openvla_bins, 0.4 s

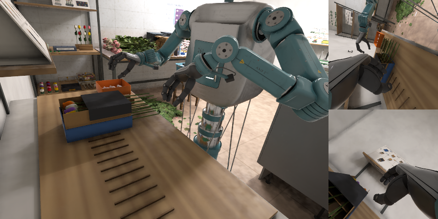R -213 -168 802, -57 79 -24, -38 -51 -77, 40, tips 15 19 124, 21 74 125, 4 75 125. L 25 -32 595, -48 87 11, 54 40 -74, 31, tips 15 -24 124, 21 -70 125, 4 -70 125. Base. Camera 1219, 7 -90 -43

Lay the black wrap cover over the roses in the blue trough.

121 124 132 127 127 127 137 128 125 128 128 131 128 128 130 128 128 128 128 128 128 128 82 128 128 128 128 128 128 128 128 128 128 128 128
